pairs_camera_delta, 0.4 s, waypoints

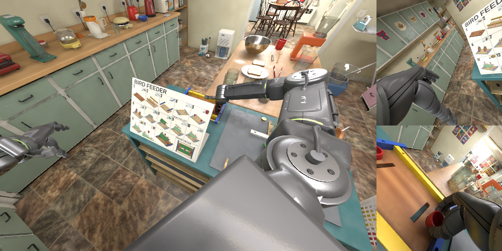R 186 -118 796, 1 62 78, 32 -74 59, 32, tips 12 16 104, 20 59 105, 5 61 105, -8 36 47, -18 35 42. L -416 52 422, -9 40 91, 33 88 -35, 81, tips 13 10 103, 18 -89 104, 3 -90 105, -11 -90 102, -24 -88 86. Base. Head -35 52. Camera 602, 0 -61 -79

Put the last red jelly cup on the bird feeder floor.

R: position x=-1 y=+1 z=+2 grip=-15 thumb thumb_x=+2 thumb_y=+18 thumb_z=-4 index index_x=-1 index_y=-7 index_z=-2 middle middle_x=+1 middle_y=-10 middle_z=-3 ring ring_x=+0 ring_y=+0 ring_z=+0 little little_x=+0 little_y=-1 little_z=+1 | L: position x=+0 y=+0 z=+0 | base forward=+0 left=+0 turn_left=+0.0
